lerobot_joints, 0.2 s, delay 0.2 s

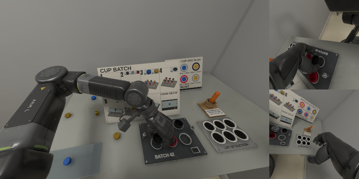R joints 144 78 -73 129 -72 108 -125, 300 -304 303, 0 0 -100, 100 0 0, 60, tips 15 10 124, 21 85 126, 4 85 125, -12 85 122, -27 83 111. L joints 106 34 -94 123 108 -52 -22, 318 -7 65, 0 1 -100, 27 96 1, 33, tips 15 -20 124, 24 -68 126, 6 -68 125, -10 -43 56, -22 -42 51. Torso joints 190. Base. Camera 155 24 462, 72 25 -65, 29 -96 -5
{"right_j1.pos": 144.2, "right_j2.pos": 77.6, "right_j3.pos": -72.7, "right_j4.pos": 129.1, "right_j5.pos": -71.7, "right_j6.pos": 108.4, "right_j7.pos": -125.2, "right_grip.pos": 63, "right_thumb_x.pos": 15.1, "right_thumb_y.pos": 9.5, "right_thumb_z.pos": 124.3, "right_index_x.pos": 20.9, "right_index_y.pos": 84.9, "right_index_z.pos": 125.5, "right_middle_x.pos": 4.1, "right_middle_y.pos": 84.9, "right_middle_z.pos": 125.4, "right_ring_x.pos": -12.4, "right_ring_y.pos": 84.9, "right_ring_z.pos": 121.7, "right_little_x.pos": -26.6, "right_little_y.pos": 83.2, "right_little_z.pos": 110.8, "left_j1.pos": 106.1, "left_j2.pos": 34.4, "left_j3.pos": -94.0, "left_j4.pos": 123.4, "left_j5.pos": 107.9, "left_j6.pos": -52.0, "left_j7.pos": -21.7, "left_grip.pos": 35, "left_thumb_x.pos": 14.8, "left_thumb_y.pos": -20.1, "left_thumb_z.pos": 124.3, "left_index_x.pos": 23.6, "left_index_y.pos": -68.4, "left_index_z.pos": 125.6, "left_middle_x.pos": 5.8, "left_middle_y.pos": -68.5, "left_middle_z.pos": 125.2, "left_ring_x.pos": -9.8, "left_ring_y.pos": -43.4, "left_ring_z.pos": 55.6, "left_little_x.pos": -22.0, "left_little_y.pos": -42.0, "left_little_z.pos": 50.5, "t1.pos": 190.0, "forward.pos": 0.0, "left.pos": 0.0, "turn_left.pos": 0.0}

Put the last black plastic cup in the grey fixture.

{"right_j1.pos": 144.2, "right_j2.pos": 77.6, "right_j3.pos": -72.7, "right_j4.pos": 129.1, "right_j5.pos": -71.7, "right_j6.pos": 108.4, "right_j7.pos": -125.2, "right_grip.pos": 63, "right_thumb_x.pos": 15.2, "right_thumb_y.pos": 9.2, "right_thumb_z.pos": 124.3, "right_index_x.pos": 21.0, "right_index_y.pos": 84.5, "right_index_z.pos": 125.5, "right_middle_x.pos": 4.1, "right_middle_y.pos": 85.1, "right_middle_z.pos": 125.4, "right_ring_x.pos": -12.4, "right_ring_y.pos": 85.3, "right_ring_z.pos": 121.7, "right_little_x.pos": -27.6, "right_little_y.pos": 86.6, "right_little_z.pos": 108.7, "left_j1.pos": 104.4, "left_j2.pos": 34.4, "left_j3.pos": -94.9, "left_j4.pos": 123.4, "left_j5.pos": 106.2, "left_j6.pos": -51.1, "left_j7.pos": -22.6, "left_grip.pos": 19, "left_thumb_x.pos": 15.8, "left_thumb_y.pos": -32.8, "left_thumb_z.pos": 121.8, "left_index_x.pos": 22.8, "left_index_y.pos": -61.0, "left_index_z.pos": 124.4, "left_middle_x.pos": 5.6, "left_middle_y.pos": -62.7, "left_middle_z.pos": 123.7, "left_ring_x.pos": -9.9, "left_ring_y.pos": -43.6, "left_ring_z.pos": 55.4, "left_little_x.pos": -21.4, "left_little_y.pos": -41.6, "left_little_z.pos": 50.8, "t1.pos": 190.0, "forward.pos": 0.1, "left.pos": 0.2, "turn_left.pos": 0.0}
